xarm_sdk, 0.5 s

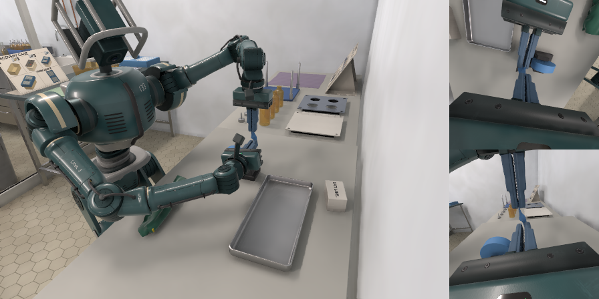R 470 192 1011, -26 97 0, 95 26 14, 5. L 459 208 1062, 0 0 -100, -96 -26 0, 2. Base. Camera 933 -485 1440, -57 67 -48, 77 63 -5
right.set_servo_cartesian([469.9, 192.3, 1010.7, 89.2, -81.7, -164.0])
right.set_gripper_position(36)
left.set_servo_cartesian([459.2, 208.3, 1062.2, -179.9, -0.1, -74.8])
left.set_gripper_position(13)
base.move(0.0, 0.0, 0.0)

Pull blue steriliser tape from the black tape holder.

right.set_servo_cartesian([458.7, 189.5, 1011.1, 269.0, -79.4, 16.1])
right.set_gripper_position(57)
left.set_servo_cartesian([459.3, 208.4, 1062.1, -179.9, -0.1, -74.7])
left.set_gripper_position(37)
